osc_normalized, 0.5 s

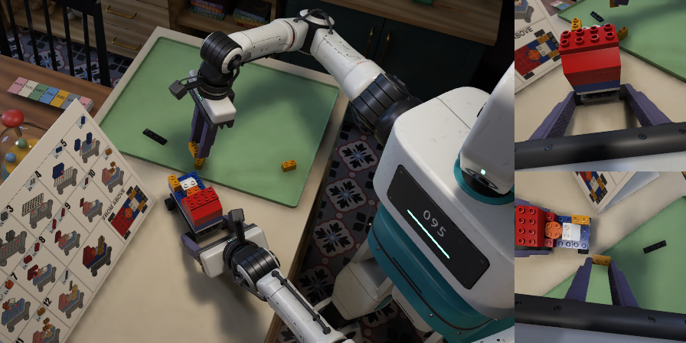R 311 -474 118, 19 -3 -98, -8 -100 1, 31. L 372 -330 20, -1 -76 -64, -100 1 0, 89. Base. Camera 658 230 1110, -34 -48 -81, -85 52 5

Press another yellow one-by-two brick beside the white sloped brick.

[0.109, 0.233, 0.027, 0.000, -0.001, 0.073, 1.00, 0.000, 0.000, 0.000, 0.000, 0.000, 0.000, -0.25, 0.000, 0.000, 0.000]
